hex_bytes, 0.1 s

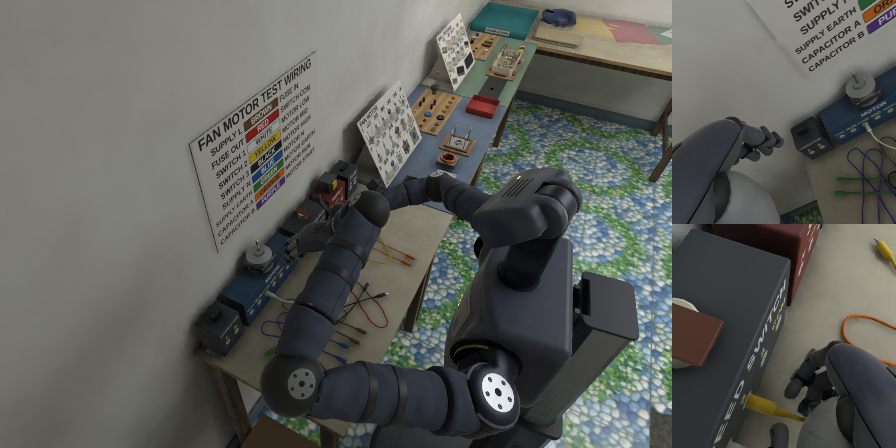R -44 1130 1046, -54 83 -14, 43 42 80, 13, tips 17 27 107, 17 67 108, 6 44 74, -10 40 66, -22 40 59. L -27 719 616, 0 100 0, 93 0 -37, 96, tips 15 12 123, 21 -106 124, 4 -106 125, -13 -107 122, -28 -104 102. Camera 1166, 1 70 71, 100 -1 0

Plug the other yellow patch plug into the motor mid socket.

7DD8287607F980580DDDD800800800800800800800800800800800800800800800800800800800800800000800800800800800800800800800800800800800800800
